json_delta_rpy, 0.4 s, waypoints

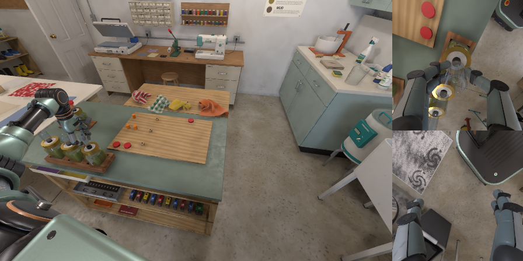R 51 -300 640, -18 -4 -98, 61 78 -14, 126, tips 0 -75 146, 12 74 147, -12 74 147. L 394 706 1048, 0 0 -100, -88 -48 0, 23, tips 0 20 144, 12 -20 146, -12 -21 146. Base. Camera 127 31 1588, 67 26 -69, 37 -93 0

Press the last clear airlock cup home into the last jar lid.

{"right": {"position": {"x": 0.4, "y": 0.3, "z": 0.2}, "rotation": {"roll": -0.1, "pitch": 0.0, "yaw": 0.0}, "thumb": {"thumb_x": 0.0, "thumb_y": 0.1, "thumb_z": 0.0}, "index": {"index_x": 0.0, "index_y": -0.1, "index_z": 0.1}, "middle": {"middle_x": 0.0, "middle_y": -0.1, "middle_z": 0.1}}, "left": {"position": {"x": 2.1, "y": -1.7, "z": -5.8}, "rotation": {"roll": -0.2, "pitch": 0.0, "yaw": 0.0}, "grip": 0.07, "thumb": {"thumb_x": 0.0, "thumb_y": -27.1, "thumb_z": -13.0}, "index": {"index_x": 0.0, "index_y": 23.5, "index_z": -9.8}, "middle": {"middle_x": 0.0, "middle_y": 23.9, "middle_z": -10.0}}}
